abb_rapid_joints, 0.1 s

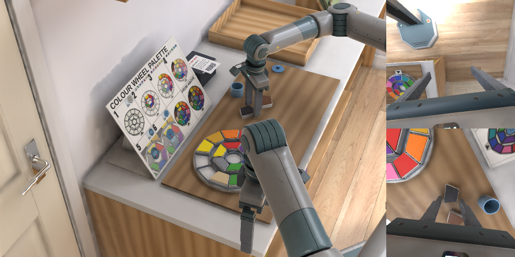R joints 73 43 -80 98 -102 90 10, 622 -260 35, 0 0 -100, 68 -73 0, 56. L joints 117 78 -85 122 -68 113 -132, 404 446 334, 0 0 -100, 0 100 0, 128. Torso joints 659. Base. Camera 236 1160 1302, 29 -67 -68, -93 -38 -3
T_ROB_R: MoveAbsJ [73.1,43.5,-79.8,97.6,-102.4,89.9,10.1], vmax, fine, tool0;
T_ROB_R: g_MoveTo 56.5;
T_ROB_L: MoveAbsJ [117.1,78.4,-85.4,121.7,-67.8,113.0,-131.8], vmax, fine, tool0;
T_ROB_L: g_MoveTo 128.0;
Set_torso [659.4];
Set_base [0.0,0.0,0.0];

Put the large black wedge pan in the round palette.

T_ROB_R: MoveAbsJ [72.9,43.3,-79.9,97.3,-102.5,89.8,10.0], vmax, fine, tool0;
T_ROB_R: g_MoveTo 31.5;
